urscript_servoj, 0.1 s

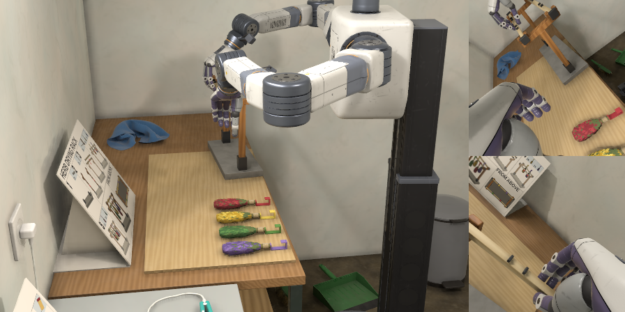R joints 107 86 -109 124 77 -50 22, 476 -326 283, 2 3 -100, 93 36 3, 12, tips 15 32 124, 21 59 126, 4 58 125, -13 56 122, -28 56 109. L joints 88 55 -89 126 95 -54 -11, 407 93 280, 1 1 -100, -18 98 1, 64, tips 15 -7 124, 21 -86 125, 4 -86 125, -12 -87 122, -28 -90 109. Torso joints 783. Base. Camera 336 1700 827, 4 -93 -37, -100 -4 -2
servoj([1.8672, 1.4973, -1.9103, 2.1582, 1.3489, -0.8725, 0.3851]) # right
rq_move(223) # right
set_thumb([0.015, 0.032, 0.124]) # right
set_index([0.021, 0.059, 0.126]) # right
set_middle([0.004, 0.058, 0.125]) # right
set_ring([-0.013, 0.056, 0.122]) # right
set_little([-0.028, 0.056, 0.109]) # right
servoj([1.5292, 0.9637, -1.5452, 2.2060, 1.6494, -0.9503, -0.1863]) # left
rq_move(85) # left
set_thumb([0.015, -0.007, 0.124]) # left
set_index([0.021, -0.086, 0.125]) # left
set_middle([0.004, -0.086, 0.125]) # left
set_ring([-0.012, -0.087, 0.122]) # left
set_little([-0.028, -0.090, 0.109]) # left
set_torso([0.783])
set_base([0.000, 0.000, 0.0000])

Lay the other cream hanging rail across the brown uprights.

servoj([1.8928, 1.5027, -1.8767, 2.1616, 1.3908, -0.9188, 0.3701]) # right
rq_move(160) # right
set_thumb([0.015, 0.019, 0.124]) # right
set_index([0.021, 0.075, 0.126]) # right
set_middle([0.004, 0.070, 0.125]) # right
set_ring([-0.013, 0.069, 0.122]) # right
set_little([-0.029, 0.071, 0.110]) # right
servoj([1.5041, 1.0250, -1.5269, 2.1631, 1.7359, -0.9661, -0.3450]) # left
rq_move(83) # left
set_index([0.021, -0.087, 0.125]) # left
set_middle([0.004, -0.087, 0.125]) # left
set_base([0.000, 0.000, -0.0002])
